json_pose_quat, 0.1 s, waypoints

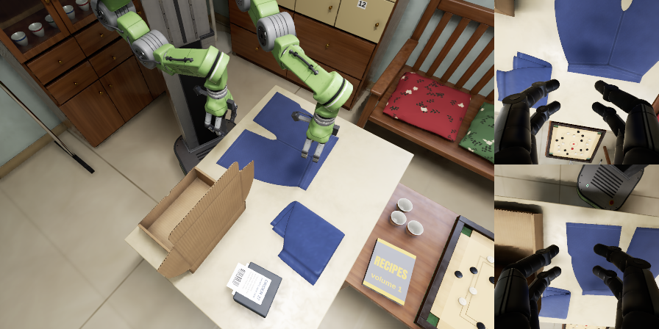R 425 -69 233, 0 0 -100, -52 85 0, 48, tips 18 -32 147, 18 32 147, -18 32 147, -18 -32 147. L 665 141 231, 0 0 -100, -56 83 0, 49, tips 18 33 146, 18 -32 147, -18 -32 147, -18 32 147. Base. Camera 1013 -285 995, -46 24 -86, 49 87 -2
{"right": {"position": [0.425, -0.069, 0.233], "rotation": [0.001, 0.269, -0.963, 0.000], "gripper": 0.048, "thumb": [0.018, -0.032, 0.147], "index": [0.018, 0.032, 0.147], "middle": [-0.018, 0.032, 0.147], "ring": [-0.018, -0.032, 0.147]}, "left": {"position": [0.665, 0.141, 0.231], "rotation": [0.001, -0.292, 0.956, -0.001], "gripper": 0.049, "thumb": [0.018, 0.033, 0.146], "index": [0.018, -0.032, 0.147], "middle": [-0.018, -0.032, 0.147], "ring": [-0.018, 0.032, 0.147]}, "base": [0.000, 0.000, 0.000]}

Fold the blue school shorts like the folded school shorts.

{"right": {"position": [0.426, -0.069, 0.231], "gripper": 0.049, "index": [0.018, 0.033, 0.147], "middle": [-0.018, 0.033, 0.147], "ring": [-0.018, -0.033, 0.147]}, "left": {"position": [0.666, 0.141, 0.229], "rotation": [-0.003, -0.296, 0.955, 0.000], "thumb": [0.018, 0.032, 0.147]}, "base": [0.000, 0.001, 0.000]}
